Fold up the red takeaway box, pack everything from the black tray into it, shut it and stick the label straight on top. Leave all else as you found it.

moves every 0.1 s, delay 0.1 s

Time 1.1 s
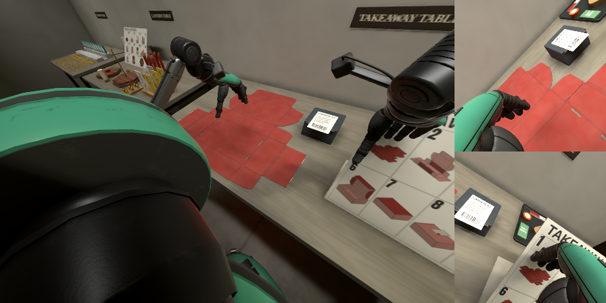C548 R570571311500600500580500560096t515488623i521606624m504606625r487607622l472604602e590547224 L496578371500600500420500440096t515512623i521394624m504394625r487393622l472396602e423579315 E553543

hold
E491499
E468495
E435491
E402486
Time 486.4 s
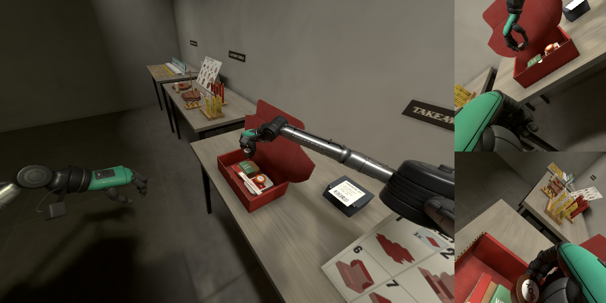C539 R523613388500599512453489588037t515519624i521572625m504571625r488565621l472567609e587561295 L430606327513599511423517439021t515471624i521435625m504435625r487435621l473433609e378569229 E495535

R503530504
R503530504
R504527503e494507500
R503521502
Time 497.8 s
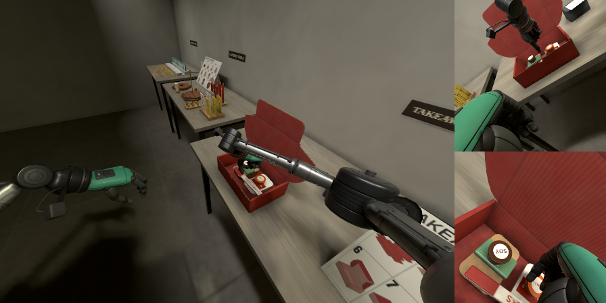C539 R522623371500600500584500554018t515523624i515568625m506544574r490540566l479539560e563569299 L430606327513599511423517439021t515471624i521435625m504435625r487435621l473433609e378569229 E495535

R500503500500501500500
hold
hold
R500503501
R500506501
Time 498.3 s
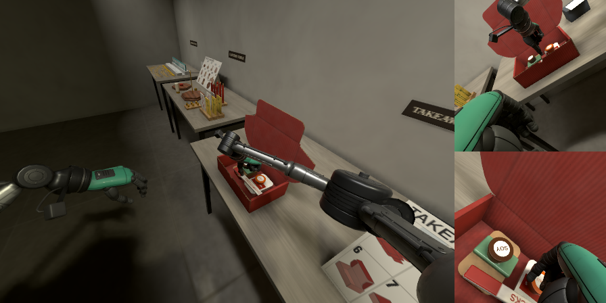C539 R522624371500600500585500552019t515523624i515571625m506544574r490540566l479539560e562569299 L430606327513599511423517439021t515471624i521435625m504435625r487435621l473433609e378570229 E495535

R499510501
R499512501
R499513501
R500513501
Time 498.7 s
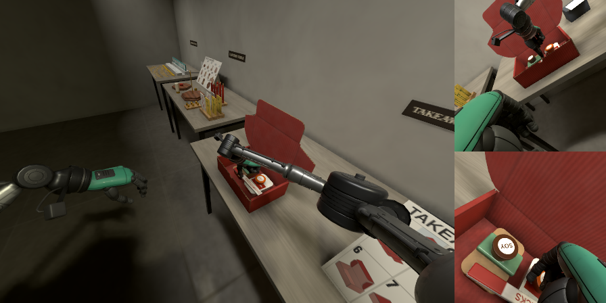C539 R522629371500600500585500552019t515523624i515571625m506544574r490540566l479539560e561571298 L430606327513599511423517439021t515471624i521435625m504435625r487435621l473433609e378570229 E495535

R499513501
R499512501
R499509501
R499507501
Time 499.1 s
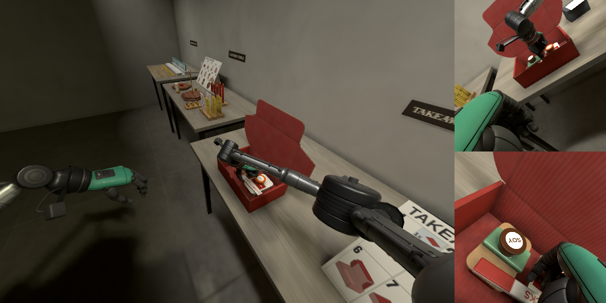C539 R521634372500600500585500552019t515523624i515571625m506544574r490540566l479539560e559572298 L430606327513599511423517439021t515471624i521435625m504435625r487435621l473433609e378570229 E495535

hold
hold
Rt500502500i500497500
Rt500508500i500491500
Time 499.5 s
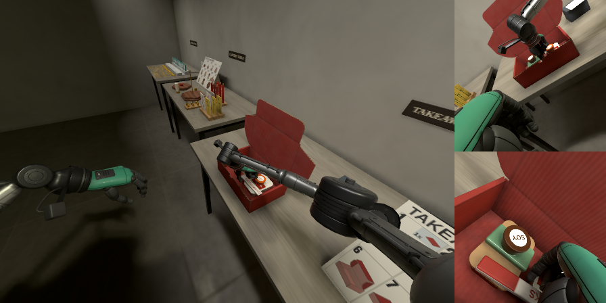C539 R521636372500600500585500552019t515523624i515570626m506544574r490540566l479539560e558573298 L430606327513599511423517439021t515471624i521435625m504435625r487435621l473433609e378570229 E495535

Rt500504500i500495500
Rt501506499i501494499m500500499r500500499l500500499
Rt500501500i500497500m499500500r500501500l499500500
Rt500503500i500495500
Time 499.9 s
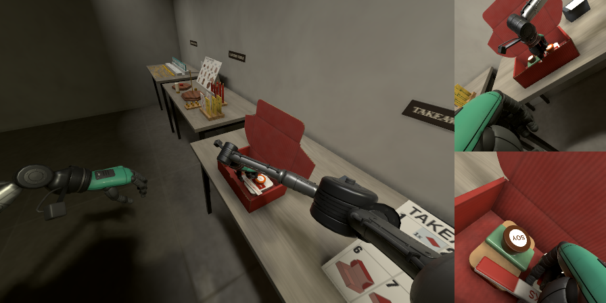C539 R521636372500600500585500552010t515529624i516564625m506544574r490540566l479539559e558573298 L430606327513599511423517439021t515471624i521435625m504435625r487435621l473433609e378570229 E495535

Rt500502500i500497499
Rt500507498i501493497m501500498r500500498l501500498
Rt501511497i502490496m501500497r500500497
Rl501501497
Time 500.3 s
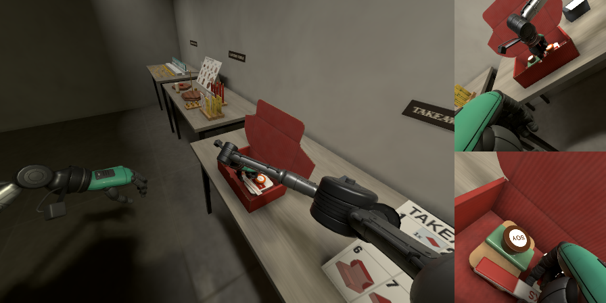C539 R521636372500600500585500552008t515529624i516562625m506544572r490541564l479539558e558573298 L430606327513599511423517439021t515471624i521435625m504435625r487435621l473433609e378570229 E495535

Rt501511497m500500497r500500497l501501497
Rm500500497r500500497
Rm500500497l500500498
Ri501490497m500500497r500500497l500500498
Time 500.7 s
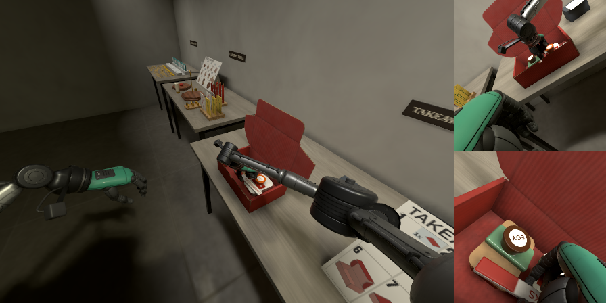C539 R521636372500600500585500552008t515530624i516562625m507544568r490541561l479540555e558573298 L430606327513599511423517439021t515471624i521435625m504435625r487435621l473433609e378570229 E495535

R500499501
R499498502m500500497r500501497l500501498
R499497502
R498497503m500500497r499501498l500501498
R497498505
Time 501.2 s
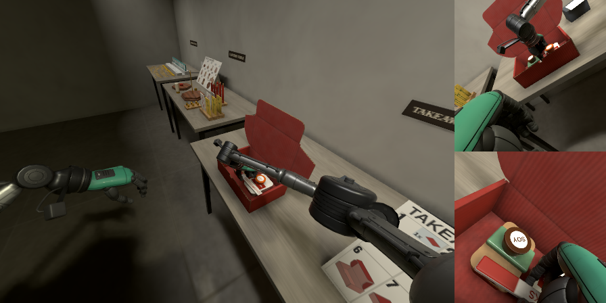C539 R521635373500600500585500552008t515530624i516562625m507544566r490541558l479541553e557572298 L430606327513599511423517439021t515471624i521435625m504435625r487435621l473433609e378570229 E495535

R496499507
R496499507m500501499r500501499l500501499
R496499507
R496500507
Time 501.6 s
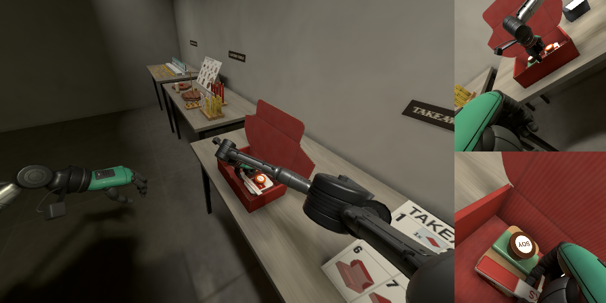C539 R519635375500600500585500552008t515530624i516562625m507544564r490542557l478542551e553571299 L430606327513599511423517439021t515471624i521435625m504435625r487435621l473433609e378570229 E495535

R496500507
R497500505
R498500503t501508498i501493498
Rt500503499i500498499
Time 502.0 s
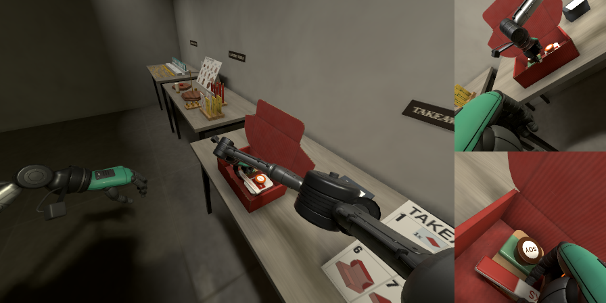C539 R518635378500600500585500552009t515530624i516562625m507545563r490542556l478542551e548570299 L430606327513599511423517439021t515471624i521435625m504435625r487435621l473433609e378570229 E495535

Rt500499500i500501500
Rt500498500i500501500
Rt500498500i500501500
Rt500498500i500502500
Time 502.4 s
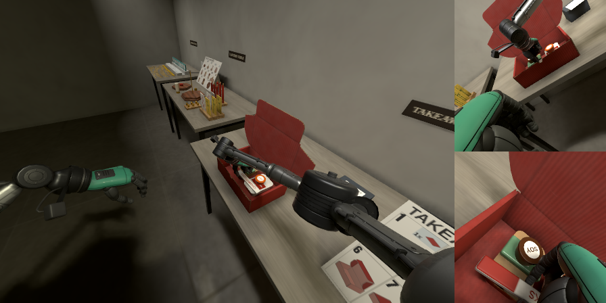C539 R517635379500600500585500552011t515528624i515564625m507545563r490542556l478542551e548570299 L430606327513599511423517439021t515471624i521435625m504435625r487435621l473433609e378570229 E495535

hold
hold
hold
hold
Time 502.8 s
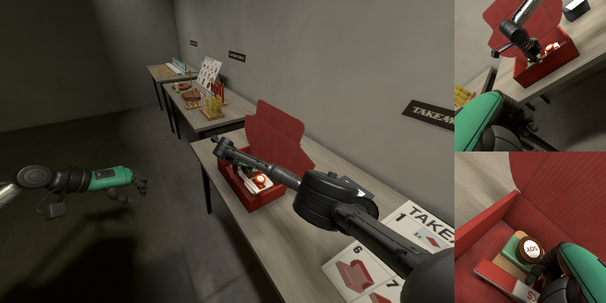C539 R517635378500600500585500552014t515527624i515565625m507545563r490542556l478542551e548570299 L430606327513599511423517439021t515471624i521435625m504435625r487435621l473433609e378570229 E495535

R500496500
R500490499e506495503
R500479499i500501500m500499504r500498502l500499501
R501470499t500499500i500502500m500500506r500498506l501498505
R500463499m500500506l500498503
